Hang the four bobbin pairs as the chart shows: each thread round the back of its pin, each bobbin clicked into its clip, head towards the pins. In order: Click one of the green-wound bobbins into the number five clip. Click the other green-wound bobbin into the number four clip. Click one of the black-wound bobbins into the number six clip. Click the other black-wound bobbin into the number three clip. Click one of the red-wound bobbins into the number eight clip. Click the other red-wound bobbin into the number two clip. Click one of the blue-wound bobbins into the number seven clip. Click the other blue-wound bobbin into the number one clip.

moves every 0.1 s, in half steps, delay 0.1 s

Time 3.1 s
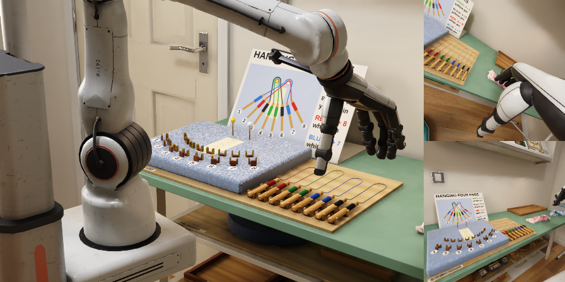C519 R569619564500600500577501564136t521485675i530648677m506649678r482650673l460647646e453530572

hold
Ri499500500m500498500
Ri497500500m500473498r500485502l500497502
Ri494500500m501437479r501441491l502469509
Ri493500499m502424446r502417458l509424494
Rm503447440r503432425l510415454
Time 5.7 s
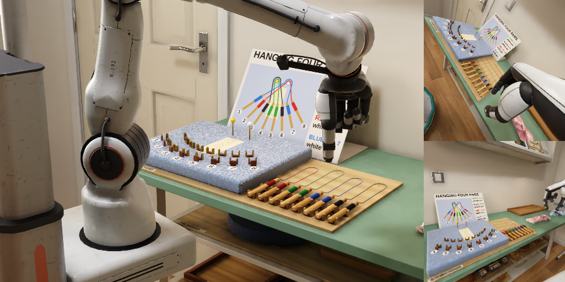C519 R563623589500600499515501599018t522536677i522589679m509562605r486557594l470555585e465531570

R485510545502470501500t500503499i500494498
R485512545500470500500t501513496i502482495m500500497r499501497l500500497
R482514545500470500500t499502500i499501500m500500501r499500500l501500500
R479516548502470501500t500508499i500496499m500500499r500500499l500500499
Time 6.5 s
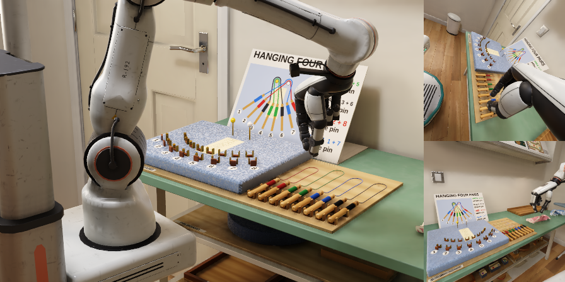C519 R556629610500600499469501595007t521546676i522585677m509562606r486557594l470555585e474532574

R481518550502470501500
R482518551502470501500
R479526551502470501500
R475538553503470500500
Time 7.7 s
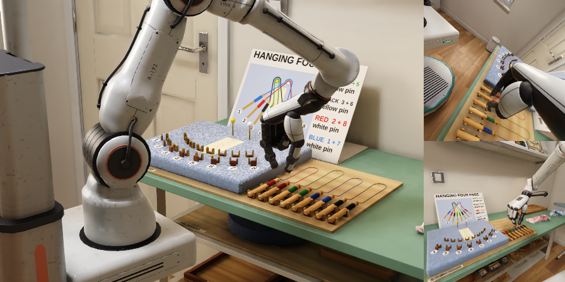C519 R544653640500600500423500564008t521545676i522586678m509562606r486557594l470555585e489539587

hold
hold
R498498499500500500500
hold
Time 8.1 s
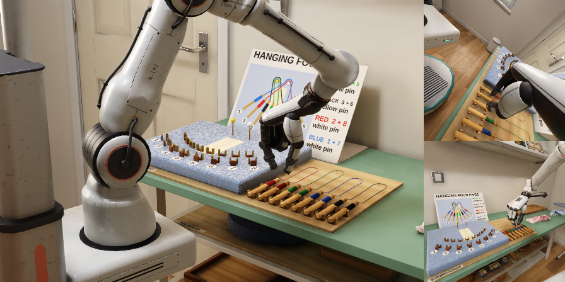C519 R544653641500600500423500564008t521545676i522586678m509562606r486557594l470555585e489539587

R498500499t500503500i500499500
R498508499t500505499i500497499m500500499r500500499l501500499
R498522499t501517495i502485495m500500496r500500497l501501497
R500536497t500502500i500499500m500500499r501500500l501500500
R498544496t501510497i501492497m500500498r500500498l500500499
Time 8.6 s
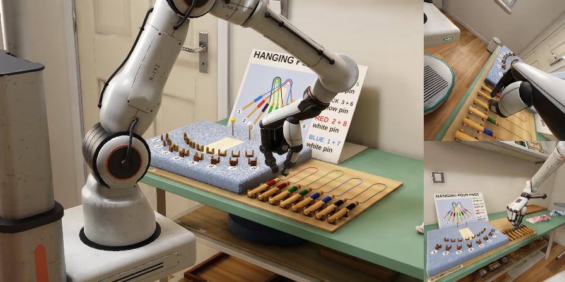C519 R544657641500600500423500564000t522556674i524577675m509562603r486557592l470556583e491540588

R498544496498500499500t499492503i498508503m500500502r500500502l500499502
R498536499t500503499i500498500m500499500r499500500l500500499
R498526499t501512496i502489496m500500496r500501497l500501497
R498516499t500495501i500504501m500500501r500500501l500500501
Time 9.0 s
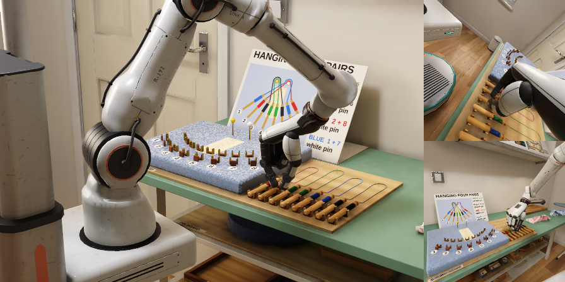C519 R544666640500600499423501564000t522558674i524576675m509562603r486557592l470556582e495542590

R498506499
Ri498508503
hold
hold
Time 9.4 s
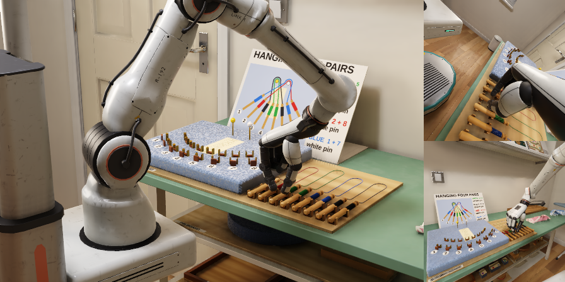C519 R544667640500600499423501564003t521549676i522585678m509562605r486557594l469555585e495542590

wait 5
R498500499
R498504499
R498504499
R500504497
R500504497
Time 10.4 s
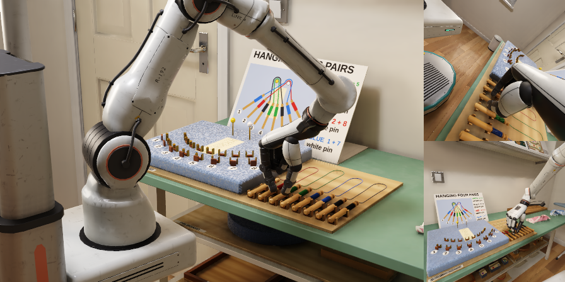C519 R544668640500600499423501564003t521549676i522585678m509562605r486557594l469555585e495543590

R501506498
R500504500
R500504500
R498504499
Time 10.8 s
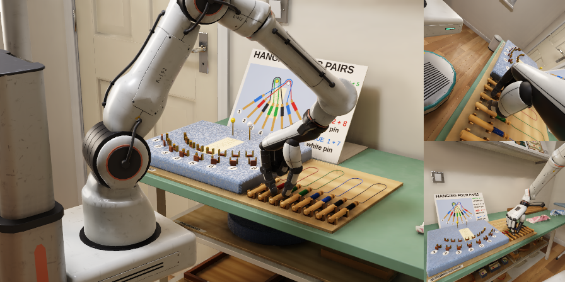C519 R544669640500600499423501564003t521549676i522585678m509562605r486557594l469555585e496543591

R498506499
R498506499
R501506498
R501506498
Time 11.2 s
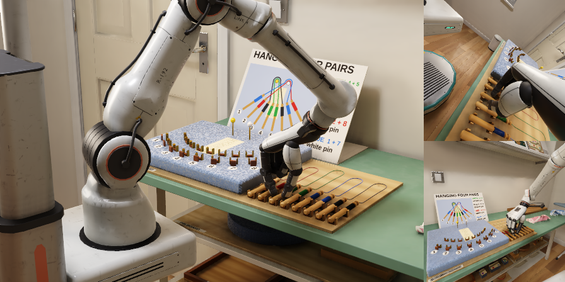C519 R544671640500600499423501564002t522550676i522584678m509562605r486557594l469555585e497544591

R498498499
Rt499497501
Rt499496502
Rt499497501
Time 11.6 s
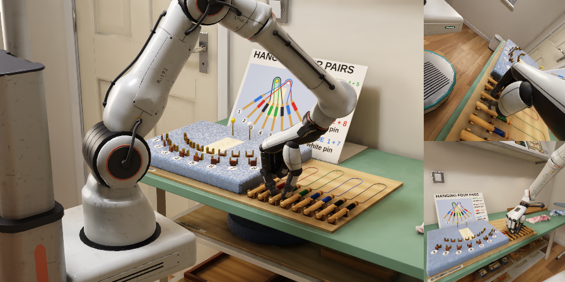C519 R544670640500600499423501564002t521550676i522584678m509562605r486557594l469555585e497544591

hold
hold
hold
R500500497t500496501
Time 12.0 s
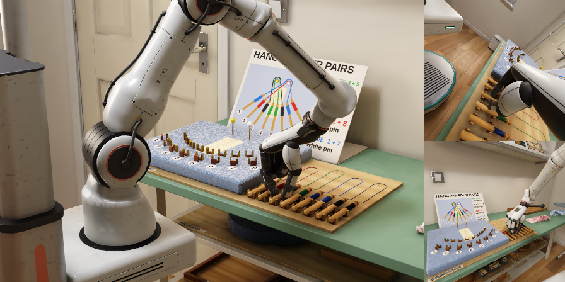C519 R544670640500600499423501564002t521550676i522584678m509562605r486557594l469555585e497544591

R500502497
hold
R501504498
R501506498t499495501
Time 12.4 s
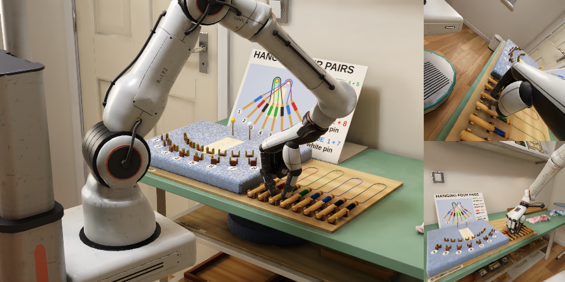C519 R544671640500600499423501564002t522550676i522584678m509562605r486557594l469555585e497544591

R500508500
R498506499t499494501
R500504497t499493501
Ri500502500
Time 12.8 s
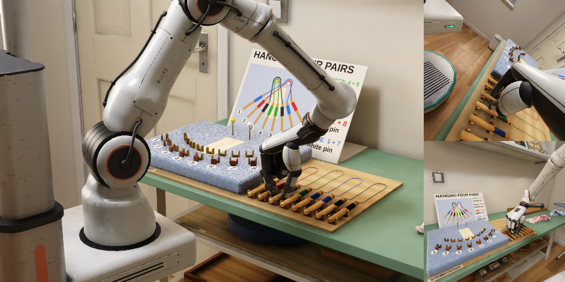C519 R544671641501600499423501564000t522551676i522583678m509562605r486557594l469555585e497544591

Rt499492502
Rt499495501i500498500
Rt499497501i500497501
Rt500497501
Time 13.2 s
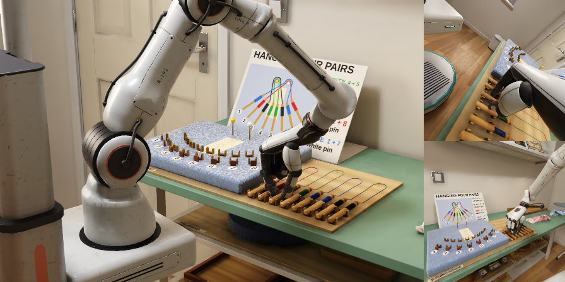C519 R544671640500600499423501564000t521551676i522582678m509562605r486557594l469555585e497544591

Rt500499500i500499499
Rt500504499i501493497m500500498r500500498l501500498
Rt501510497i502488495m500499495r500500496l501501496
Rt501512496i502485495r500500496
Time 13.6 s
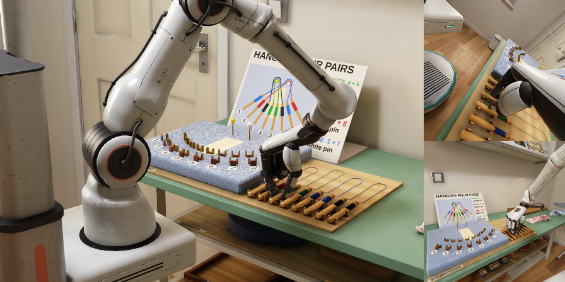C519 R544672640500600499423501564000t522552676i523581678m509562603r486557592l470556583e497544591

Rm500500495r500500496l501501496
Rm500500495r500500496l501501496
Rr500500496
Rm500500496r500501496l500501497
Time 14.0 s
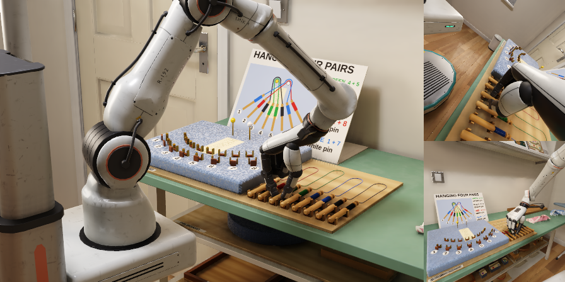C519 R545672640500600499423501564000t522552675i523581678m509562597r486557586l470557578e497544591

Rm500500496r500501496l500501497
R498496499
R498494499m500500496r499501497l500501497
R498488499503498500500
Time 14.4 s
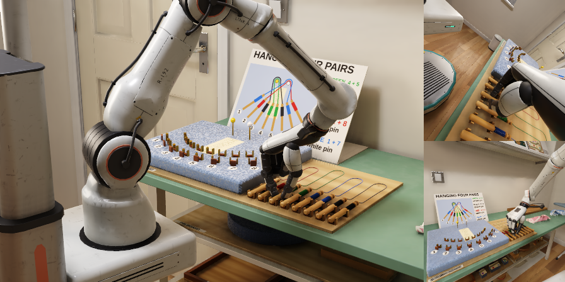C519 R544671640500600499423501564000t522552675i523580678m509562592r486558582l469558574e497544591

R498484499m500501497r499502498l500501498
R498482499
R498482499i502487496m500502498r500502498
R498482499
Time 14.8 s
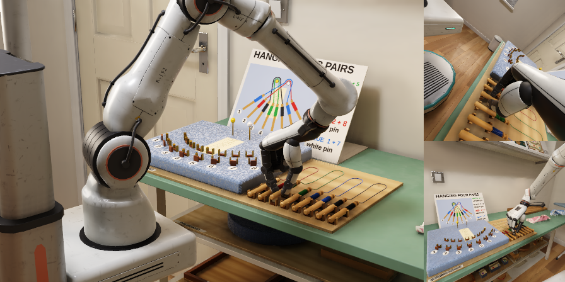C519 R544667640501600500423500563000t521552675i523580678m509564589r486560580l469559572e496543590

R498484499
R498486499
R498486499
R498490499
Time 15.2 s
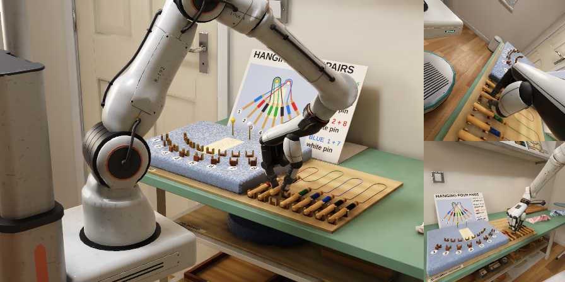C519 R544665640500600500423500563000t521552675i523580678m509564589r486560580l469559572e494542589

R500494497
R500496497
hold
hold
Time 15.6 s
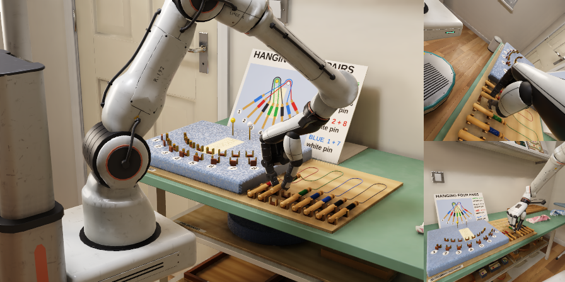C519 R544664640500600500423500563000t521552675i523580678m509564589r486560579l469559572e494542589

R500496500
R499484502
R497468500
R494448500
R493434502500502500500
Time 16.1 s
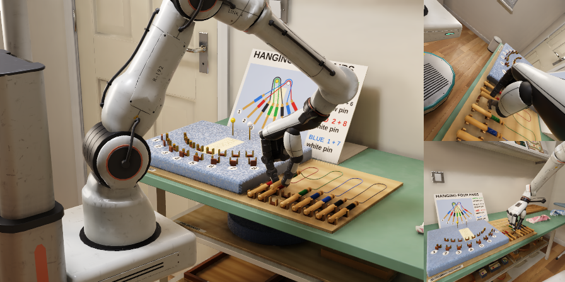C519 R544660640501600500423500563000t521552675i523580678m509564589r486560580l469559572e491540588

R493428508499502502500
R492432509
R490432512
R486434517
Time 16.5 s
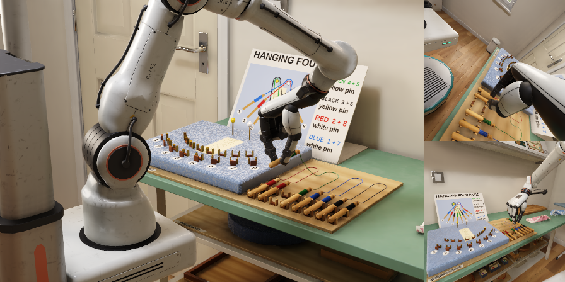C519 R543644642501600500423500564000t521552675i523580678m509564589r486560579l469559572e484537586

R478442526
R471448533
R465454541500498500500
R461460545500496500500
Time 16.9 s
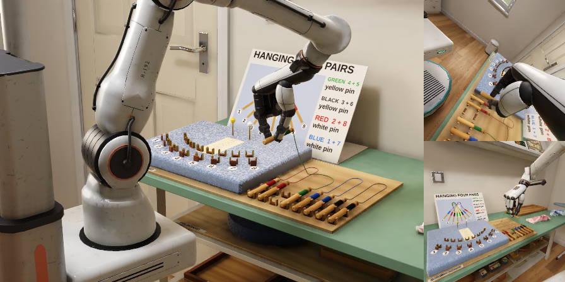C519 R538632648501600500423501564000t521552675i523580678m509564589r486560579l469559572e479535586

R460466550
R460470550502498501500
R458478548502496501500
R457484550502496501500
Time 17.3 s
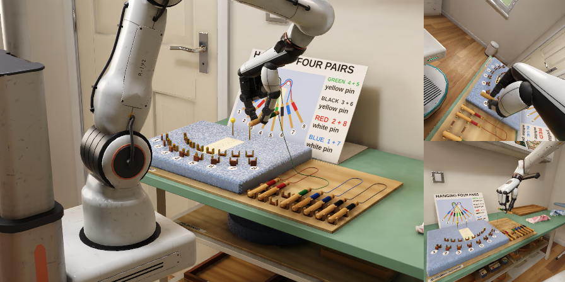C519 R528625661501600499421501561000t521552675i523580678m509564589r486560579l469559572e475534587

R455494551
R454502550502496501500
R454512547
R452516549503496500500
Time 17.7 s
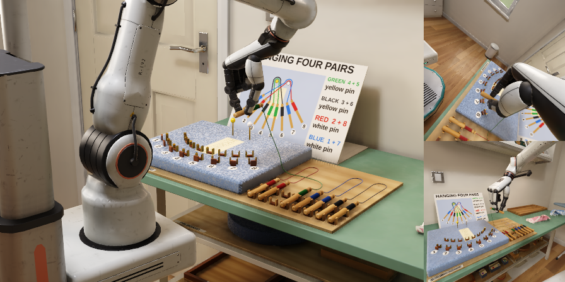C519 R518625672500600498419501559000t521552675i523580678m509564589r486560579l469559572e474534590

R454522547503496500500
R456524547
R455528546503496500500
R453532544t502512496r499501500
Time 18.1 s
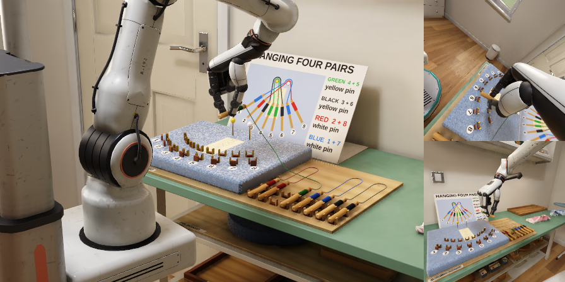C519 R509631683501600498418502557000t521552675i523580678m509564589r486560579l469559572e473535595

R456540541503498503500
R466548536503498503500
R472554529503498500500
R476558522
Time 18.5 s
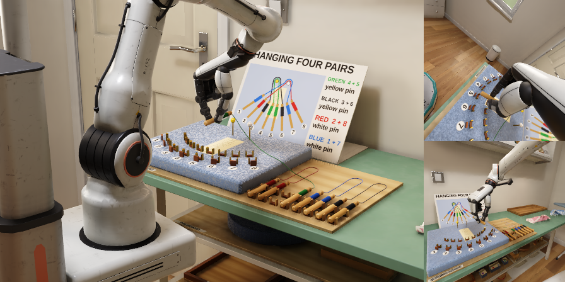C519 R500641691500600498417501555000t522552675i523580678m509564589r485561580l469559572e474538601

R483554517
R488548514
R492536506
R495524503
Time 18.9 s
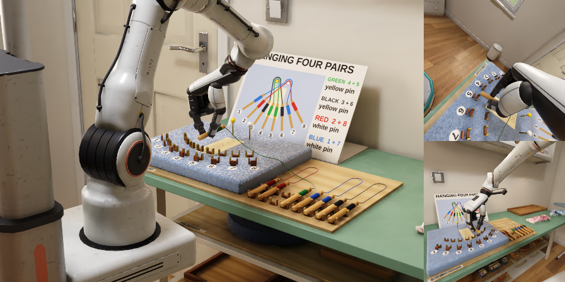C519 R497651695500600498417501555000t522552675i523580678m509564589r485561580l469559572e476540605

R497512500
hold
hold
hold
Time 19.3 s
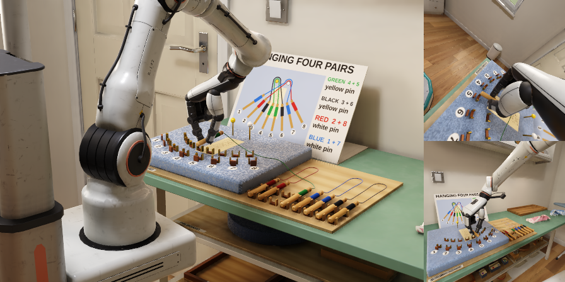C519 R497653696500600499417501555000t522552675i523580678m509564589r485561580l469559572e476540606

hold
hold
R501498496
hold
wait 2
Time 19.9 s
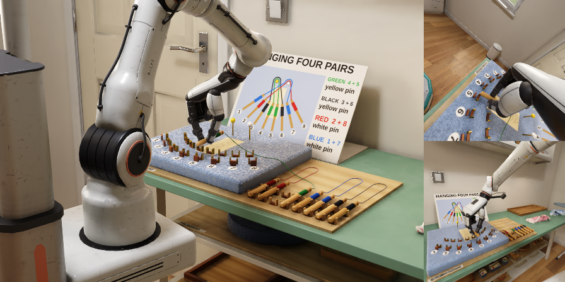C519 R497653695500600499417501555000t522552675i523580678m509564589r485561580l469559572e476540606

R500500497
R498504496
R500506494
R500506494
R500506494
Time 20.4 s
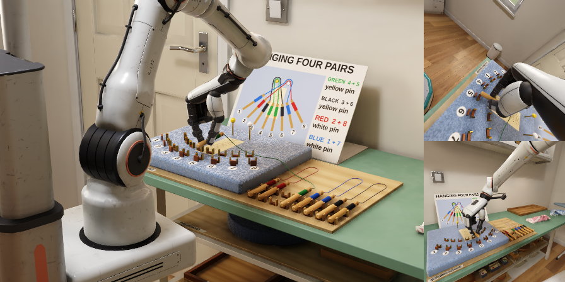C519 R497655695500600499417501555000t522552675i523580678m509564589r485561580l469559572e476540606

R498506496
R500506497
R500506497
R500506497
